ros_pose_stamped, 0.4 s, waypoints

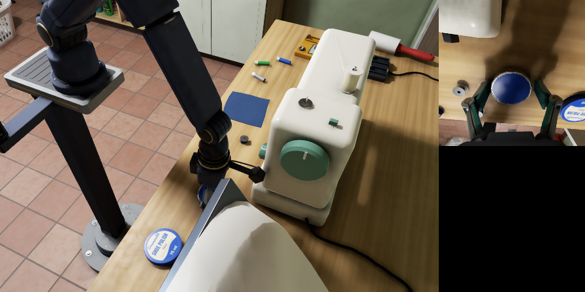R 522 -96 860, 0 0 -100, 17 -99 0, 82. Camera 706 -486 1525, -27 60 -75, 91 42 1
pose: {position: {x: 0.5223, y: -0.0962, z: 0.8600}, orientation: {x: -0.996, y: -0.086, z: 0.001, w: 0.000}}
gripper: {position: 0.0825}

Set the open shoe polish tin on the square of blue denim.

pose: {position: {x: 0.5218, y: -0.0953, z: 0.8599}, orientation: {x: -0.996, y: -0.087, z: 0.000, w: 0.001}}
gripper: {position: 0.0309}
